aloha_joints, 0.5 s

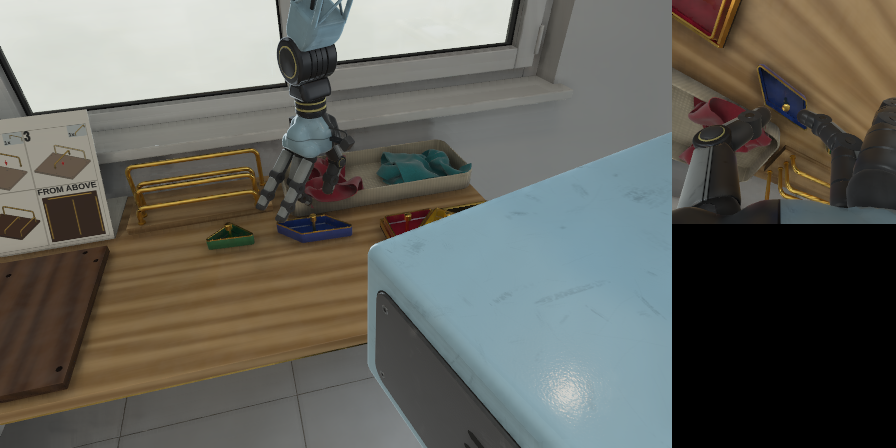R joints 7 65 9 87 -15 29 -97, 782 -6 123, -1 1 -100, -30 95 1, 35, tips 0 -30 176, 30 123 159, 0 28 178, -30 125 157. Torso joints 752. Camera 63 298 611, 72 -35 -60, -46 -89 -4
[0.114, 1.135, 0.149, 1.524, -0.267, 0.512, -1.689, 0.23, 0.000, -0.030, 0.176, 0.030, 0.123, 0.159, 0.000, 0.028, 0.178, -0.030, 0.125, 0.157, 0.752]

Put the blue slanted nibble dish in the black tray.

[0.091, 1.202, 0.148, 1.454, -0.290, 0.506, -1.701, 0.23, 0.000, -0.030, 0.175, 0.030, 0.125, 0.157, 0.000, 0.028, 0.178, -0.030, 0.124, 0.157, 0.752]
